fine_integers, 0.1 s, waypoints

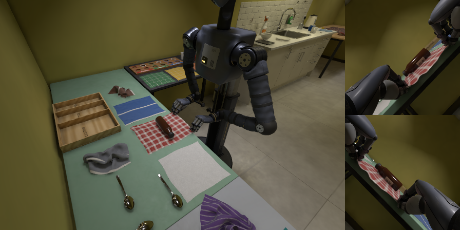R 272 -98 10, 74 0 -67, 66 20 73, 0, tips 15 42 125, 22 52 126, 4 51 126, -13 47 122, -28 49 109. L 274 96 11, 74 0 -67, -65 21 -73, 0, tips 14 -42 125, 21 -52 126, 4 -50 125, -13 -47 121, -28 -49 109. Base. Camera 820 684 732, -44 -66 -61, -84 54 2
27178,-9803,1020,15177,18668,6731,0,1479,4202,12536,2153,5155,12603,414,5054,12612,-1274,4663,12151,-2797,4884,10886,27399,9600,1132,-15101,18698,-6738,0,1410,-4199,12501,2108,-5204,12601,449,-5004,12533,-1255,-4704,12121,-2770,-4935,10868,0,0,0

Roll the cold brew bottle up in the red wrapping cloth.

27219,-9815,1201,15212,18700,6683,0,1575,5478,12124,2027,4294,12318,464,4684,12436,-1275,4715,12154,-2786,4881,10886,27443,9644,1313,-15110,18731,-6694,0,1719,-6196,11707,1967,-3820,12054,419,-4604,12371,-1252,-4686,12112,-2759,-4931,10869,1,1,4
